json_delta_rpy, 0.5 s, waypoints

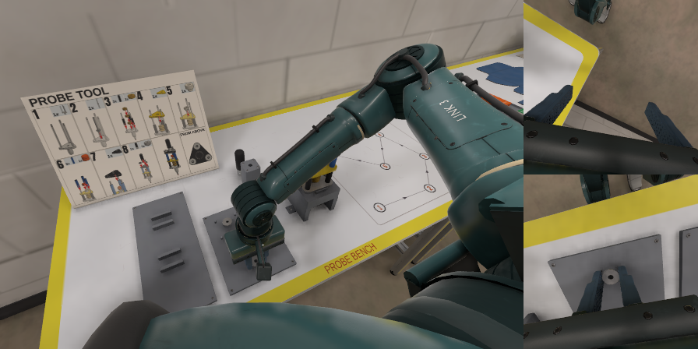R 329 -130 826, -1 0 -100, 2 100 0, 24. L 278 360 967, 0 -1 -100, -29 96 -1, 110. Base. Head -26 46. Camera 102 -35 1356, 63 -30 -72, -43 -90 0

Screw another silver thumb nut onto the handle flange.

{"right": {"position": {"x": 0.6, "y": 0.0, "z": 35.5}, "grip": 0.00}}
